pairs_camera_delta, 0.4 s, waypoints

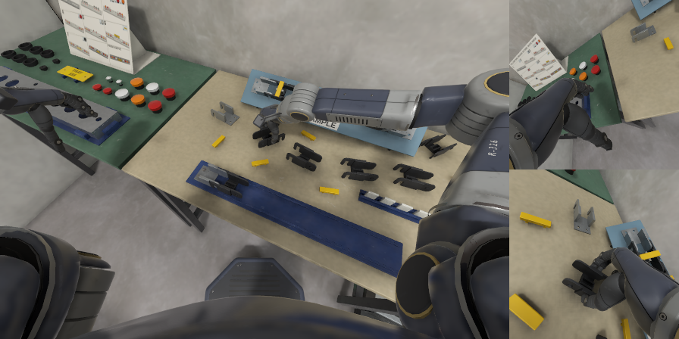R 49 -125 666, 0 52 85, -44 -76 47, 51, tips 15 13 125, 23 79 125, 7 79 125, -10 40 64, -21 39 58. L -437 -99 472, 0 53 85, -18 84 -52, 96, tips 15 12 123, 21 -106 124, 4 -106 125, -13 -107 122, -28 -104 102. Base. Head 0 58. Camera 1380, 0 -53 -85

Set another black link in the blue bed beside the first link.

R: position x=-2 y=-10 z=-26 rotation rx=-0.4 ry=-3.5 rz=-6.4 grip=-16 thumb thumb_x=+1 thumb_y=+21 thumb_z=-4 index index_x=+0 index_y=-12 index_z=-2 middle middle_x=-1 middle_y=-12 middle_z=-3 ring ring_x=+0 ring_y=+0 ring_z=-4 little little_x=+1 little_y=+1 little_z=-3 | L: position x=+0 y=+0 z=+0 | base forward=+0 left=+0 turn_left=+0.0 | head pan=-0.2 tilt=-0.2
